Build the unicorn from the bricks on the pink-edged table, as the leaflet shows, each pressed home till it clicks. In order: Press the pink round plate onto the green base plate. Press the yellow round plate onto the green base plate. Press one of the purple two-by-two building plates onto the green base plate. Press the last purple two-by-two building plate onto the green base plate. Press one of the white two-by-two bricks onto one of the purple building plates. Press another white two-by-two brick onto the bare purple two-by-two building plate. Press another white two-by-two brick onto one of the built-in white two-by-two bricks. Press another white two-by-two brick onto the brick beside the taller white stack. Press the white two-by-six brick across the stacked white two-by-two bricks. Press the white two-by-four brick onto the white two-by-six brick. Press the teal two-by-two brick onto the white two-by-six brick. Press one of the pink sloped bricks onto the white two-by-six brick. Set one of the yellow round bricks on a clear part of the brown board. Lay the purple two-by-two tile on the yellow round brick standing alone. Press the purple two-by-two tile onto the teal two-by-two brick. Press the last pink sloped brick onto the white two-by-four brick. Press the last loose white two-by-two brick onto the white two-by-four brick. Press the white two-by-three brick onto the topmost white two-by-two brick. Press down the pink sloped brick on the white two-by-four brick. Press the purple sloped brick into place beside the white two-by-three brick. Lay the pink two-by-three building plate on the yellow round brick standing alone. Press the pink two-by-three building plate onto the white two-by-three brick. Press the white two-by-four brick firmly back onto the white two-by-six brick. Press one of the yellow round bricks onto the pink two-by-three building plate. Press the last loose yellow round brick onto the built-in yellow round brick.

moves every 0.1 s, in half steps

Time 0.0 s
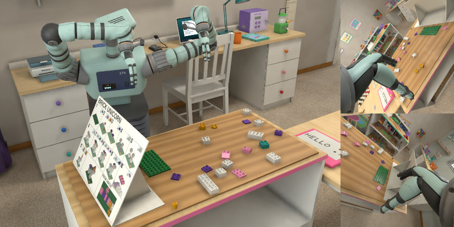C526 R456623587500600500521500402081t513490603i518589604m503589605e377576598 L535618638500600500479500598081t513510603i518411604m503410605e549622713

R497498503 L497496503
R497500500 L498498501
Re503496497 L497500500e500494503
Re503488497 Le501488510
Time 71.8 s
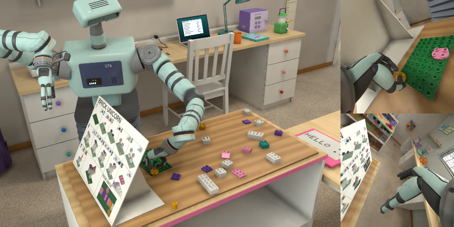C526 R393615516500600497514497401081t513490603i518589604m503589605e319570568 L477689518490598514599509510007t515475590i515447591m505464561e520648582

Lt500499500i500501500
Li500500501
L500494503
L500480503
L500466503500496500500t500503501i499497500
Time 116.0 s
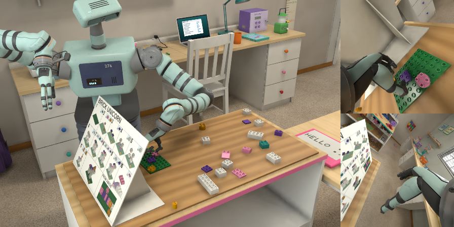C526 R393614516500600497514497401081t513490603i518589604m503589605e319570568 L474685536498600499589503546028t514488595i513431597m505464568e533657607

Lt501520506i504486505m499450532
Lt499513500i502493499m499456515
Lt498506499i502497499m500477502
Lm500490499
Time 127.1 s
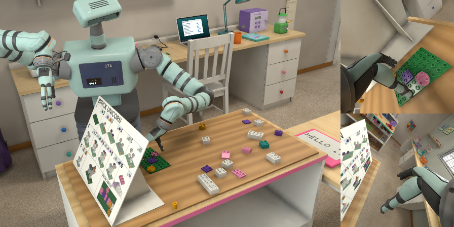C526 R393614516500600497514497401081t513490603i518589604m503589605e319570568 L475684536500600500584500554081t513508604i517412604m503414606e533656607

hold
L510490499t500497501i500505501m500503500
L525482495t500491501i500511501m500509500
L552478487t500488501i500512501m500513500
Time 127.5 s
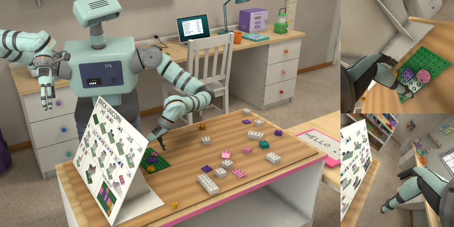C526 R393614516500600497514497401081t513490603i518589604m503589605e319570568 L477683536500600500584500554081t513508604i518414605m503413605e534654607

L577478480499498498500t500488500i500511500m500512500
L587482476499496498500t500490500i500511500m500512500
L592484475500496500500t500490500i500510500m500511500
L593488474500496500500t500496500i500501500m500502500e507488499
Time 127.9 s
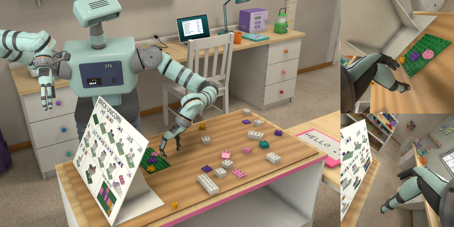C526 R393614516500600497514497401081t513490603i518589604m503589605e319570568 L497679530500600500583500555049t513493605i518431606m503430605e538649609

L592492475499496498500t500486498i500507499m500504499e500494494
L592498475499496498500t500498500i500502500m500503500
L592502475499494498500t500495500i500505500
L581506479t500502500i500499500
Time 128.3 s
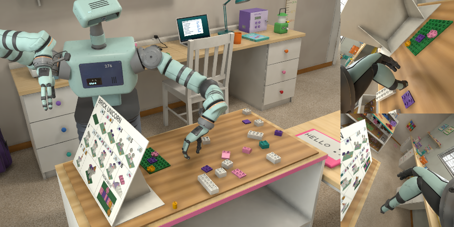C526 R393614516500600497514497401081t513490603i518589604m503589605e319570568 L517679524499600500581501558039t513486604i518435605m503434605e539647607

L567506483499498498500t500501500
L543508490i500499500
L520510496
L506504498
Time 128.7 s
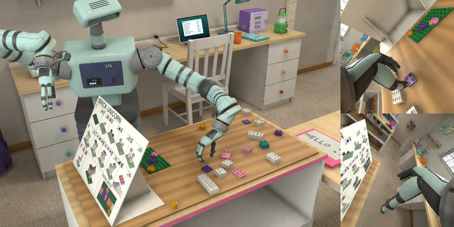C526 R393614516500600497514497401081t513490603i518589604m503589605e319570568 L528681521499600499581501559039t513486604i518434605m503435605e538646604

L500498500
hold
hold
L498510501
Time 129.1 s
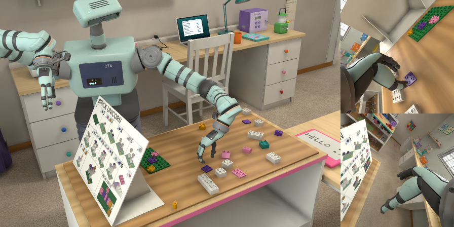C526 R393614516500600497514497401081t513490603i518589604m503589605e319570568 L528682521500600499581501559039t513486604i518434605m503435605e538646604

L498524501
L498536501502498499500
L498542501
L497534503500500500500
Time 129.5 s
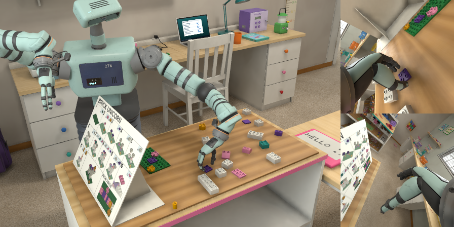C526 R393614516500600497514497401081t513490603i518589604m503589605e319570568 L528691521500600500580500559039t513486604i518434605m503435605e536649604

L497520503
hold
L500498503
hold
L498498501t500495500i500505500m500505500
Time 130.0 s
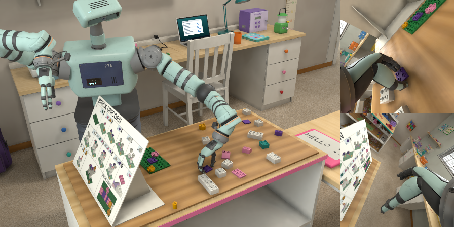C526 R393614516500600497514497401081t513490603i518589604m503589605e319570568 L528692521500600500581500559040t513487604i518434605m503435605e535651604

hold
Li500505500m500505500
Li500502500m501500500
Li500502500m500501500
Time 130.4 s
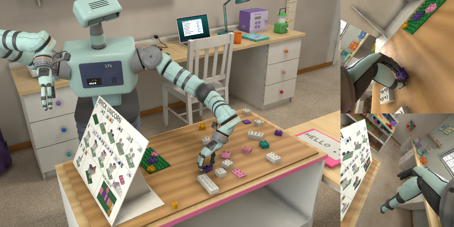C526 R393614516500600497514497401081t513490603i518589604m503589605e319570568 L528692521500600500581500559029t513482604i518440605m503440605e535651604

Lt500499500
Lt500499500i500502500
L500496503t500498500
L500492503
L498486501m500501500
L498482501
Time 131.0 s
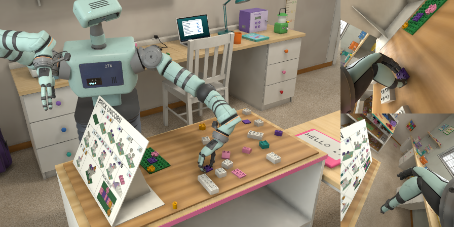C526 R393615516500600497514497401081t513490603i518589604m503589605e319570568 L528691521500600500581500559027t513480604i518441605m503440605e535650604

L498480501
L498482501t499501500i500499500
hold
hold
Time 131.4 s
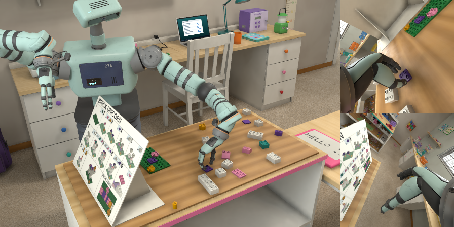C526 R393614516500600497514497401081t513490603i518589604m503589605e319570568 L528689521500600500581500559028t512481604i518441605m503441605e536649604

hold
L497498503t500505500i500495500m500495500
L494500502
L494506502
L497512503m500498500
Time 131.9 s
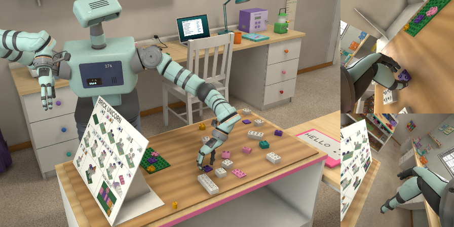C526 R393614516500600497514497401081t513490603i518589604m503589605e319570568 L528690521500600500581500559037t512485604i518436606m503436605e536650604

L500512503
L498510501
L498504501
hold
Lt500495500i500505500m500505500
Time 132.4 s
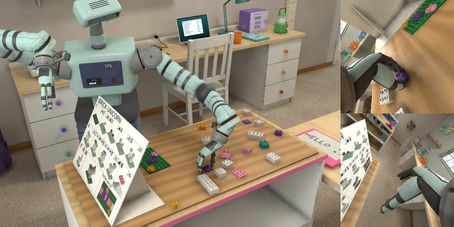C526 R393614516500600497514497401081t513490603i518589604m503589605e319570568 L528692521500600500581500559038t512486604i518436605m503435605e535651604

hold
Lt500495500i500506500m500505500
Lt500499500i500501500m500501500
Lt500497500i500502500m500501500
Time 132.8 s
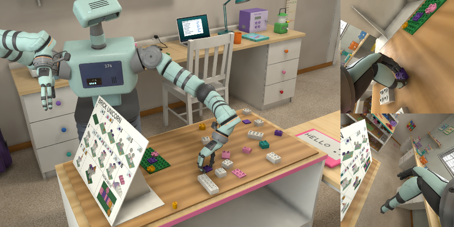C526 R393614516500600497514497401081t513490603i518589604m503589605e319570568 L528692521500600500581500559028t513481604i518441606m503440605e535651604

Lt500499500i500502500m500502500
Lt500498500m500501500
L498496501t500497499i500503499m500502499
L498492501t500498500m500501500
L500488503t500497500m500501500
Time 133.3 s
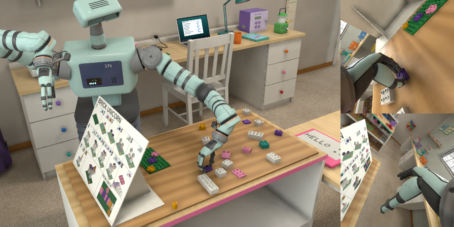C526 R393614516500600497514497401081t513490603i518589604m503589605e319570568 L528692521500600500581500559024t513479604i518443605m503442605e535650604

L500484503
L498480501i500501500m500501500
L497482503t500501500i500499501
L497490503
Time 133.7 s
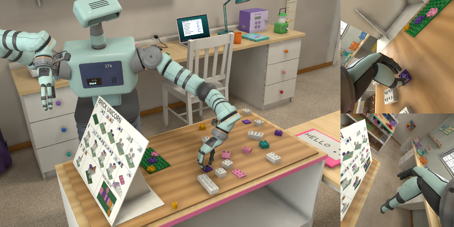C526 R393614516500600497514497401081t513490603i518589604m503589605e319570568 L528689521500600500581500559022t513478604i518444605m503443605e536649604

hold
L498496501
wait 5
L497484503
L497472503
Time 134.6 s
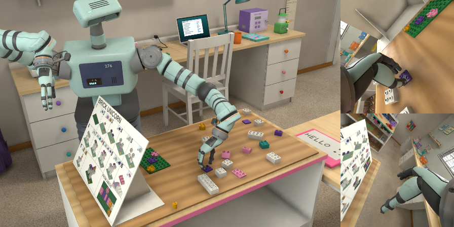C526 R393614516500600497514497401081t513490603i518589604m503589605e319570568 L528688521500600500581500559024t513479604i518443606m503443605e536649604

L500462503498502501500
L500456503497502503500
L500472503
L500492503
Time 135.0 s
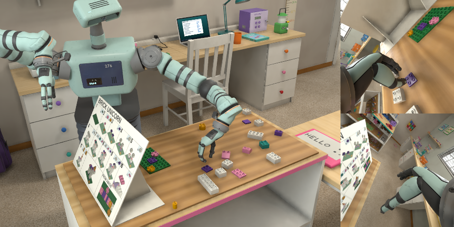C526 R393614516500600497514497401081t513490603i518589604m503589605e319570568 L528681521499600499581502559024t513479604i518443606m503443605e538646604

hold
L498498501
hold
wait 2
Lt500503501i500495501m500503498
